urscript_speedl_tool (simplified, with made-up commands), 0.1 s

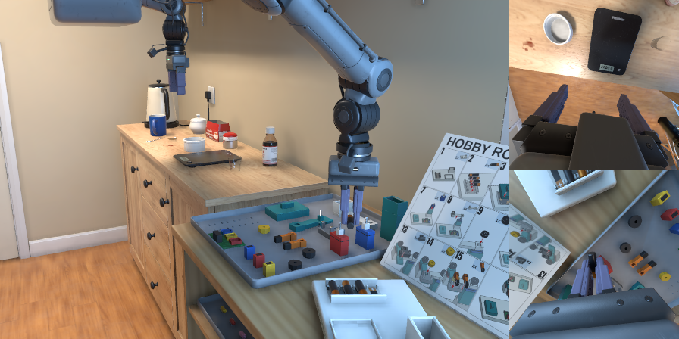R 193 338 883, 0 100 0, -99 0 17, 12. L -279 158 1689, 0 100 0, 42 0 -91, 94. Base. Camera 441, 0 26 97, 100 0 0

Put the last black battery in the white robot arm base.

right: speedl(in_tool([0.248, -0.048, 0.052, -0.01, 0.00, -0.25]), a=5)
right: rq_move(254)
left: speedl(in_tool([0.000, 0.000, 0.000, 0.00, 0.00, 0.00]), a=5)
left: rq_move(0)
set_base([0.000, 0.000, 0.00])
